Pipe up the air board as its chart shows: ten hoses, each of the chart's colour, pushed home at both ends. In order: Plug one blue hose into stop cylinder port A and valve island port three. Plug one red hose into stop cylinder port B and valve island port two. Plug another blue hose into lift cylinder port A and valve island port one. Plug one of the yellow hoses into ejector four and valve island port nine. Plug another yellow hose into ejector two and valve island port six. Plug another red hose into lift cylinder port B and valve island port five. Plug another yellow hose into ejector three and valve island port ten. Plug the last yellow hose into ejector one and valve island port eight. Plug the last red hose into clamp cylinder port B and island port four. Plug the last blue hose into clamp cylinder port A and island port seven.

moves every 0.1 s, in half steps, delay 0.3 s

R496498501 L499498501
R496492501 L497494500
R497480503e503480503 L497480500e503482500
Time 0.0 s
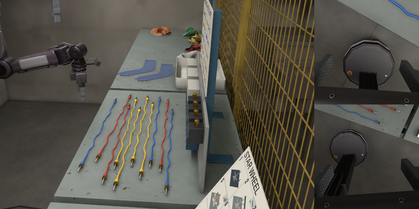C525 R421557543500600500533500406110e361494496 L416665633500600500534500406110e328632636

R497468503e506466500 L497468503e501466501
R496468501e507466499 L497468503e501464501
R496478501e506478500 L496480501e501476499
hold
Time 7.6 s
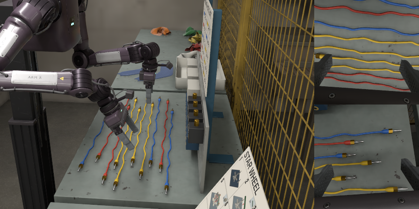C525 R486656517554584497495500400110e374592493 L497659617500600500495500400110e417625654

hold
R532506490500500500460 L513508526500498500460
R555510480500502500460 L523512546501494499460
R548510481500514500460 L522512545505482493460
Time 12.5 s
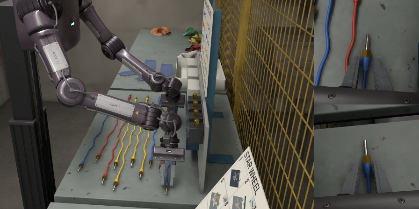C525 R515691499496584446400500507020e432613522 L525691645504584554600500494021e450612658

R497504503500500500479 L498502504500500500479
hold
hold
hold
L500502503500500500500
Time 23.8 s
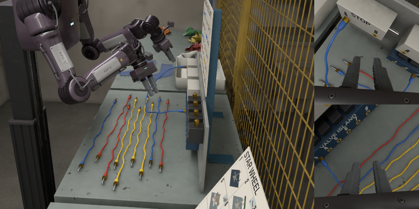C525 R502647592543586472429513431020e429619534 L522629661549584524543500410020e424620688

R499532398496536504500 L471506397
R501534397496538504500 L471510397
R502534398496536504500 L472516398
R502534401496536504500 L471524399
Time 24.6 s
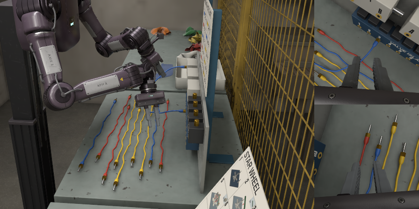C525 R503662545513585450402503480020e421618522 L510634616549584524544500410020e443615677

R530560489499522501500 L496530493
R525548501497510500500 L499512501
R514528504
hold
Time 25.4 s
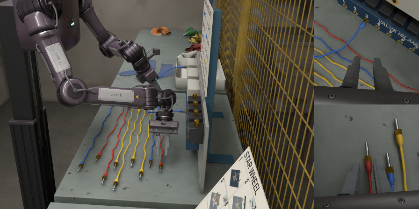C525 R511681532496584446400500508020e431616527 L507645606549584524544500410020e445615674

hold
R498496504 L498498504
R497496506 L497498506
hold
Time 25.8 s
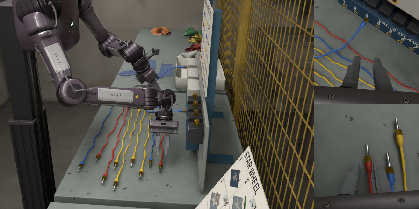C525 R511681532496584446400500507020e431616527 L507645606549584524544500410020e445615674

hold
hold
R496532493
R494562487500498500500
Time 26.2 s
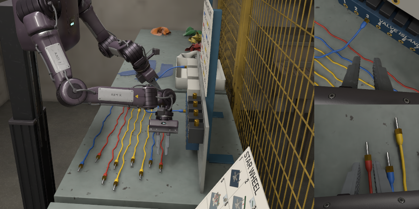C525 R511681533496584446400500507020e431616528 L507645606549584524544500410020e444615675

R493552490
R496526496
hold
R496504501
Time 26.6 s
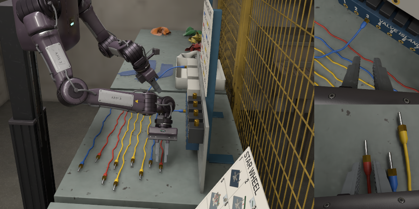C525 R510690530496584446400500507020e432616529 L507645606549584524544500410020e444615675

hold
R496504501500500500480
hold
hold
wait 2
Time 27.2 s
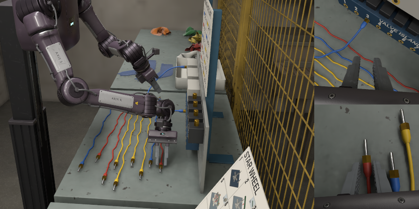C525 R510691530497584445400500507020e432616529 L507645606549584524544500410020e444615675

R497504500
hold
hold
R496486501500498500500
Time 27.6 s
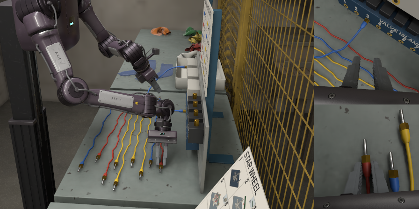C525 R510691530496584445400500507014e432616529 L507645606549584524544500410020e444615675

R490456504500496500500
R486422502494488500500 L500514500
R485398498487476498500 L504542502501498499500
R483390491485470498500e477486451 L506554503501488499500
R485390484483468499500 L501544504500474500500
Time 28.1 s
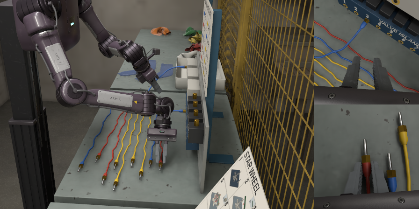C525 R509685531498584445400500504014e428616524 L507646606549584524544500410020e444615675

R490394471483468499500 L498534504497466500500
R489398458483468499500 L498532504499464499500
R490406444486472499500 L496532504500462500500
R491420430492484500500 L494530505500462500500
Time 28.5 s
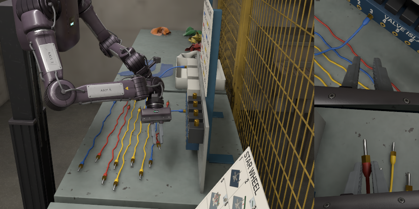C525 R507661528514577437402502480014e422612512 L508656607545584531556500417020e446614671

R491436416494494500500 L494530505500462500500
R495450408 L496530504500464500500
R496458406 L496530504500464500500
R497462411 L495532507499462499500
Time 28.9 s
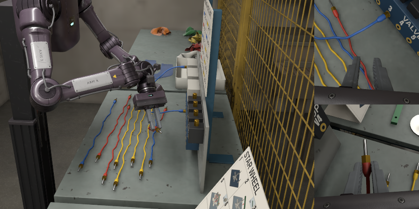C525 R505642514525572435407500464014e413608503 L508664607534584543578500437020e448614664

R497468425 L494532505499462499500
R496476442 L494530505500462500500
R496484463 L496534504500472500500
R498492486 L497542503499486499500
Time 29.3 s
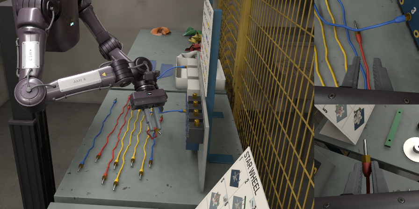C525 R505633493525571434407500463014e405608501 L507671608521584551593500463020e448613655

L499534501
L499514501
hold
R497496503 L497498503500500500500
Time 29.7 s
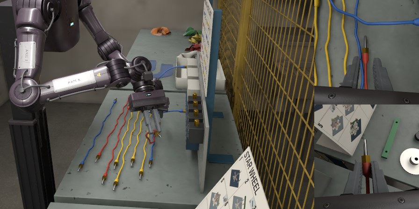C525 R504631486525571434407500464014e404608501 L507680608511584554598500480020e447613649

hold
hold
hold
R497498503
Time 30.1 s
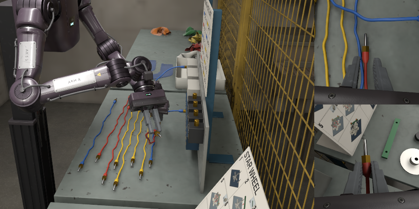C525 R504631486525571434407500464014e404608501 L507681608511584554598500479020e447613648

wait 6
L502532517500492500500
L508560530500486500500e504492478
R497498503 L515542522499490501500
L518512508497496500500
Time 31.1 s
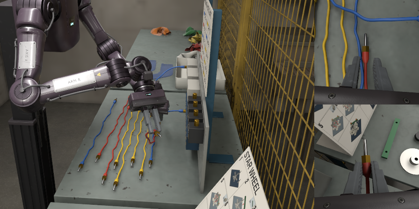C525 R504631486525571434407500464014e404608501 L507682608511584554598500480020e447612647

L511508503
L500514503
L497510503
hold
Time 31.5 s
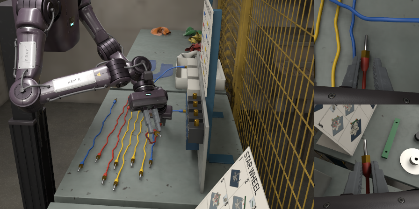C525 R504631486525571434407500464014e404608501 L511690612507584554599500487020e448610644

hold
hold
hold
hold
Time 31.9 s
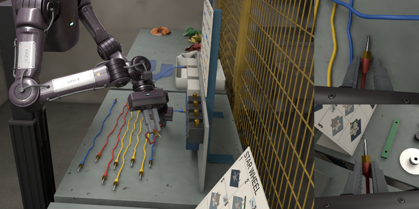C525 R504631486525571434407500464014e404608501 L511691612507584554599500487020e449610643

L497502503500500500480
hold
hold
hold
hold
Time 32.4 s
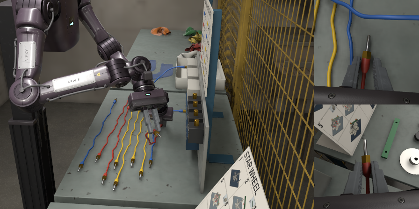C525 R504631486525571434407500464014e404608501 L511691612507584554599500487020e449610642

hold
R498496507 L496498501
R501488531501498499500e515510513 L495480494
R504482558501496499500 L494454487500502500500
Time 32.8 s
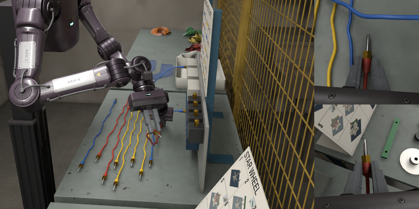C525 R504631486525571434407500464014e404608501 L511691612507584554599500487014e449610642

R506490587504488499500 L495434491500512500500
R508504607508480500500 L494428500500524500500
R510512612508476500500 L494426503500530500500
R512516611510474499500 L497426503500530500500
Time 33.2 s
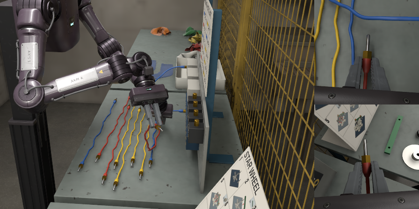C525 R506629498529572437409501459014e407610504 L510683609510584554598500482014e448611647

R510520610510474499500 L500428506500532500500
R510522610510476499500 L499430511501532501500
R510522610510476499500 L500436524501532501500
R512522611510474499500 L504440537500532500500
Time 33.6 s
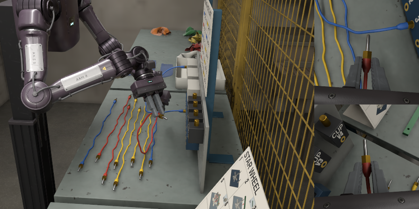C525 R508633522540576448418504443014e410613509 L510666610522584549591499459014e448614658

R510522612510474499500 L506450548500532500500
R509524611510476499500 L509458557500532500500
R509524611510476499500 L508466560501532499500
R509524608510476499500 L510472561501532499500
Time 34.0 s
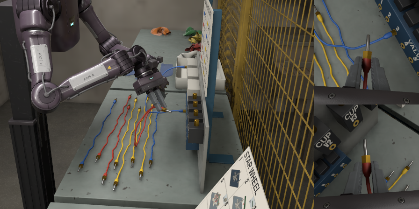C525 R511638547549579463431509429014e416614513 L511653617534584542578500438014e445615671

R509526608510474499500 L510480564500532500500
R509528608511474498500 L510484567500532500500
R509530608511476498500 L510486567500532500500
R510532607510476499500 L511488566500532500500
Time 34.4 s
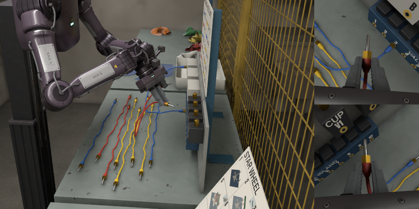C525 R513644571555581478445515418014e424615518 L514647631544584532560500420014e437616685

R511534604510474499500e551490535 L512492564500532500500
R511536604510474499500e551488535 L511492563500532500500
R512540603510476499500 L511490563500532500500
R512544600510476499500 L510490564501532499500
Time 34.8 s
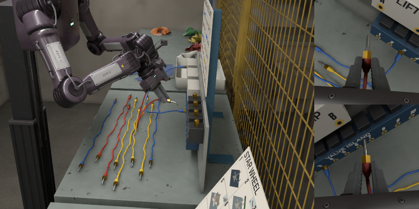C525 R516652595559581495462522410014e434613524 L517645645550584520538500407014e423618693

R514548596510474499500 L511490566501532499500e464524433
R515554591511474501500 L512492564501530499500e490522409
R517560582511476501500 L517496560501530501500e518516400
R517562566510480499500 L522502551500528500500e541506417
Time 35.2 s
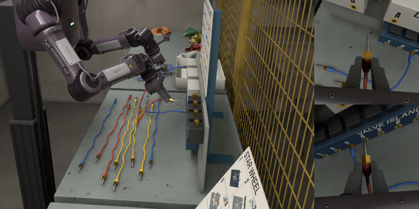C525 R519662618558580511479528406014e444610533 L519643660554584507513500401014e410624682

R516552545506488497500 L526510525500516500500e538498476
R512540525 L527514506
R504522510503498500500 L517508501
hold
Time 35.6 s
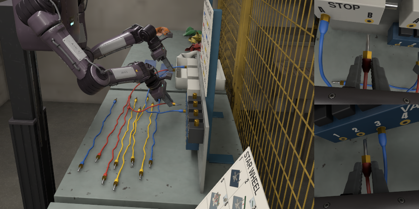C525 R524675633556579524493533406014e448609544 L524644670554584496493499400014e415626665

hold
hold
hold
hold
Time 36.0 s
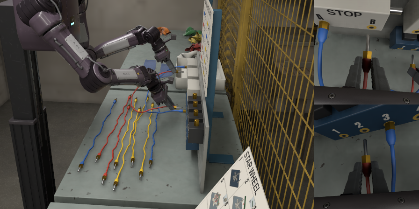C525 R524678635556579525494534406014e448609546 L527646671554584496494500400014e416625669

L499498499
R499500496 L496496496
L496496496
hold
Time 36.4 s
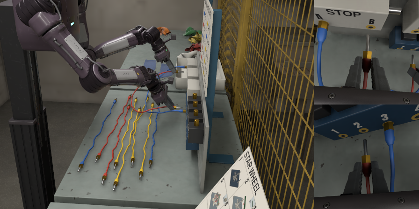C525 R524678635556579525494534406014e448609547 L527646670554584496494500400014e416625669

hold
hold
R508494500 L507498496
R520492501 L517498495501502501500
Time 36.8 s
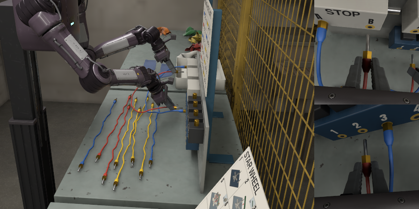C525 R524679634556579525494534406014e448609546 L527646670554584496494500400014e416625669

R523492498 L520498495
R523496495 L519496497500500500500
R527494494 L510496496
R534494493 L509498498
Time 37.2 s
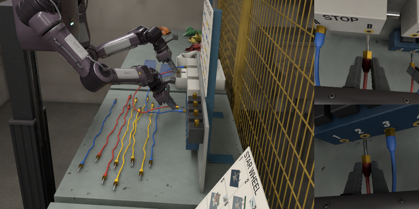C525 R528678634556579525494534406014e449608548 L530646670553584496493500400014e419625670

R544492492 L507498499
R550492492 L509496498
R547492492 L520494495
R530492494 L534494496
